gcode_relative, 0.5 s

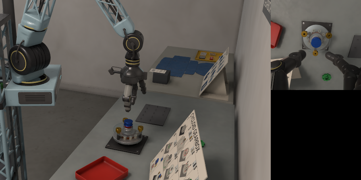R 501 -152 202, 0 0 -100, 38 93 0, 50, tips 0 -38 176, 30 124 157, 0 35 178, -30 124 157. Camera 334 -1448 792, 13 92 -37, 99 -12 5

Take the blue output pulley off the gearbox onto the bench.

G91 G1 X0.1 Y-0.1 Z-16.6
